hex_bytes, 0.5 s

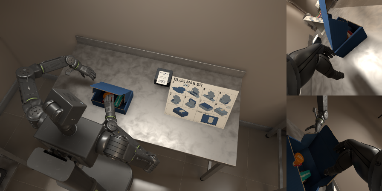R -209 1251 673, 15 63 76, -34 -69 64, 66, tips 13 0 105, 18 79 105, 3 78 106, -10 80 102, -24 80 89. L -394 1322 912, 4 99 12, -96 0 28, 60, tips 13 -3 105, 18 -76 105, 4 -75 106, -10 -76 102, -23 -78 91. Base. Camera 1444, 0 87 50, 100 0 0

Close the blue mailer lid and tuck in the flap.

9E8A5277C5C2791BAB2F080080080080080080080080080080080080080080080065A3DC955818AC77DB3FC800800800800800800800800800800800800800800800800800800
